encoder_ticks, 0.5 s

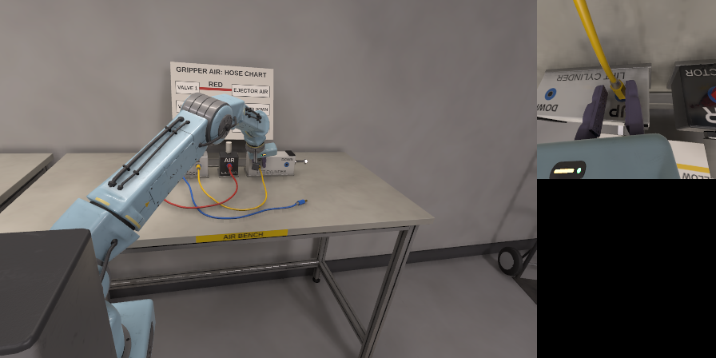R joints 42 57 13 54 -22 55 -49, 671 -433 58, 35 -15 -92, 0 99 -17, 26. Torso joints 472. Base. Camera -321 -207 472, 88 -25 -42, -23 -97 8
2524,2697,2194,2668,1794,2674,1488,26,472,0,0,2048

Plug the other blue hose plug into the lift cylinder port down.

2545,2560,2131,2850,1841,2577,1710,31,471,0,0,2048
